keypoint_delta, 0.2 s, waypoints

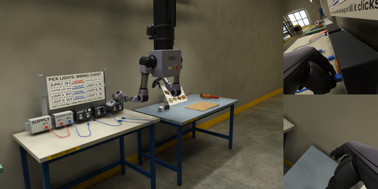R 165 434 2646, 0 100 0, -68 0 73, 96, tips 15 -12 123, 26 105 124, 5 106 125, -16 106 122, -40 102 103. L -387 607 2259, -35 93 12, 61 13 78, 8, tips 12 -36 123, 22 -60 126, 5 -58 126, -12 -42 56, -28 -40 51. Base. Camera 677, -1 19 98, 100 3 0

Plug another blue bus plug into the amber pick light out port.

R498499503500499501500499501t500500500i500500500r500500500 L493496508493496502502499514t508465482i498521491m500522488r500501501l500500501 B500500500
